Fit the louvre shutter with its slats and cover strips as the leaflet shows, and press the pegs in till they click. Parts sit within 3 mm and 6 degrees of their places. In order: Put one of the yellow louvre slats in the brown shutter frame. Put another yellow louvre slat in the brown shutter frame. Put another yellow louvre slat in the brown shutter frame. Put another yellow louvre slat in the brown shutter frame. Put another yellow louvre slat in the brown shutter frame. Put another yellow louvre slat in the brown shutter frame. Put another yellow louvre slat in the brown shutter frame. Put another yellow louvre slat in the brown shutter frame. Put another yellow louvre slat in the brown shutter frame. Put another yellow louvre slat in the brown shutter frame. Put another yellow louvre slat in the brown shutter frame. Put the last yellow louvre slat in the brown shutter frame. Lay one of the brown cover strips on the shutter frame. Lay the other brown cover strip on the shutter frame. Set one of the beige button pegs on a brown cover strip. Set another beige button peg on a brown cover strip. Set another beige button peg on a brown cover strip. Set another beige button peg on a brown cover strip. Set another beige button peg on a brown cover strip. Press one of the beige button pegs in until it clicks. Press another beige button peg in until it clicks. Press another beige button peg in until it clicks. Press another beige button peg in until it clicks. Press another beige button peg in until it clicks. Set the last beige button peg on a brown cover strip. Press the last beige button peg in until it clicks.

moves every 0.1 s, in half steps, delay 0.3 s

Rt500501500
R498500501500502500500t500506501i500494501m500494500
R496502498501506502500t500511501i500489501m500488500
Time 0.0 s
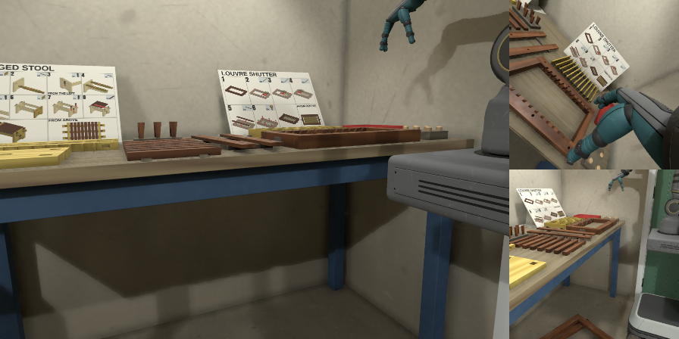C509 R596453483500600501463499593080t513490603i518589604m503589605e612411381

R490504495501512504500t500515501i500488501m500488500
R484504490502520506500t500513500i500489500m500488500
R475504487502528509500t500511500i500489500m500488500
R468506485502534509500t500512500i500489500m500488500
R466508485502536511500t500513500i500489500m500488500
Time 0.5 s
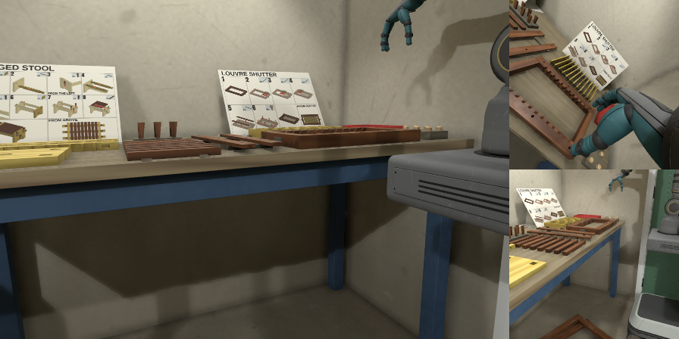C509 R595454482499600501466498594067t513500605i518579606m503580605e612411380

R467510483504538510500t500512500i500488500m500488500
R467510483502540511500t500510500i500489500m500489500
R467510483504540510500t501510498i500492498m500496499
R467512483502540511500t500500499i500497500m500498500
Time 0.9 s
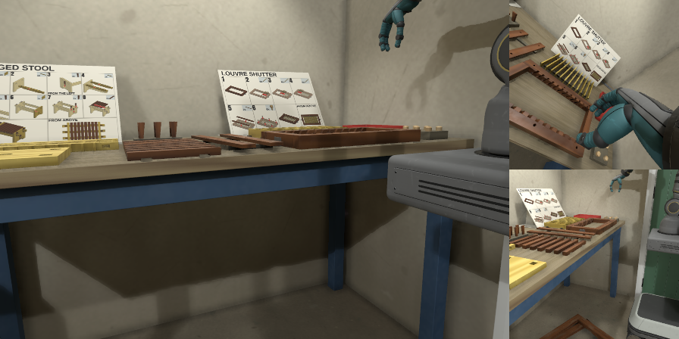C509 R589455479493600504486495599036t513516605i518564606m503564605e613411375

R467512483504540510500t500501500i500498500m500499500
R466510482502540511500t501514496i500489497m500493498
R466510482502540511500t500499501i500499500m500498500
R465510480502538511500t500505499i500496499m500498499
